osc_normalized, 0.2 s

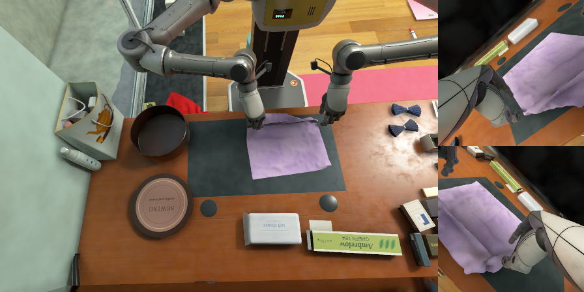R 486 -171 74, 0 0 -100, 97 24 0, 18, tips 15 27 134, 16 75 135, 7 47 80, -11 43 72. L 485 80 73, 0 0 -100, -100 8 0, 18, tips 15 -27 134, 16 -75 135, 7 -47 80, -11 -43 71. Camera 882 -266 856, -36 -5 -93, 3 100 -7

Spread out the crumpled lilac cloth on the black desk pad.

[0.150, -0.056, 0.191, -0.002, -0.001, 0.087, 0.66, 0.000, 0.000, 0.000, 0.000, 0.000, 0.000, 0.000, 0.000, 0.000, 0.000, 0.000, 0.000, 0.153, 0.061, 0.187, -0.010, 0.000, -0.184, 0.65, 0.000, 0.000, 0.000, 0.000, 0.000, 0.000, 0.000, 0.000, 0.000, 0.000, 0.000, 0.000]
